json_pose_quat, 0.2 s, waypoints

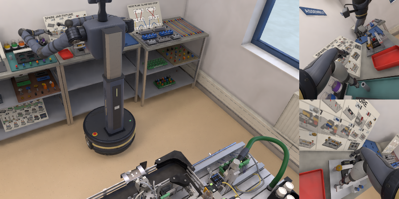R 525 101 127, 0 0 -100, 81 -59 0, 62, tips 15 -7 124, 15 95 125, 6 44 74, -10 40 66, -21 39 59. L 581 330 143, 15 -48 -86, -25 83 -50, 96, tips 15 12 123, 21 -106 124, 4 -106 125, -13 -107 122, -28 -104 102. Base. Camera -1597 701 1247, 61 -45 -65, -53 -84 8
{"right": {"position": [0.525, 0.101, 0.127], "rotation": [0.001, 0.892, 0.452, -0.001], "gripper": 0.062, "thumb": [0.015, -0.007, 0.124], "index": [0.015, 0.095, 0.125], "middle": [0.006, 0.044, 0.074], "ring": [-0.010, 0.040, 0.066], "little": [-0.021, 0.039, 0.059]}, "left": {"position": [0.581, 0.330, 0.143], "rotation": [0.039, -0.143, 0.955, -0.258], "gripper": 0.096, "thumb": [0.015, 0.012, 0.123], "index": [0.021, -0.106, 0.124], "middle": [0.004, -0.106, 0.125], "ring": [-0.013, -0.107, 0.122], "little": [-0.028, -0.104, 0.102]}, "base": [0.000, 0.000, 0.000]}

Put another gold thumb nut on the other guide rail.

{"right": {"position": [0.527, 0.062, 0.127], "rotation": [0.001, 0.882, 0.471, -0.001], "gripper": 0.047, "thumb": [0.015, 0.005, 0.124], "index": [0.015, 0.083, 0.125]}, "left": {"position": [0.581, 0.329, 0.143]}}
